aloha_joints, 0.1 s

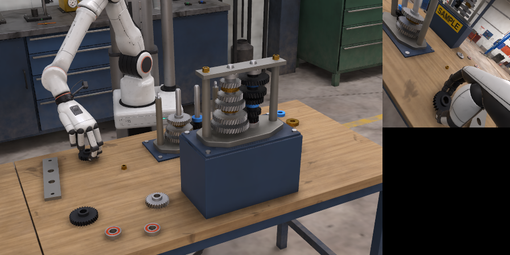R joints 43 15 120 36 57 -129, 489 -211 823, 0 0 -100, 82 57 0, 54, tips 21 26 177, 34 102 178, 8 102 178, -14 58 85, -30 57 77. Torso joints 425. Base. Camera 2159 -73 1676, -90 13 -43, 16 99 -2
[0.743, 0.265, 2.089, 0.626, 0.994, -2.248, 0.40, 0.021, 0.026, 0.177, 0.034, 0.102, 0.178, 0.008, 0.102, 0.178, -0.014, 0.058, 0.085, -0.030, 0.057, 0.077, 0.425, 0.000, 0.000, 0.000]

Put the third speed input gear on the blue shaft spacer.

[0.743, 0.244, 2.081, 0.603, 1.015, -2.227, 0.29, 0.023, 0.060, 0.168, 0.032, 0.085, 0.174, 0.008, 0.085, 0.172, -0.014, 0.059, 0.081, -0.030, 0.058, 0.074, 0.425, 0.000, 0.000, 0.000]
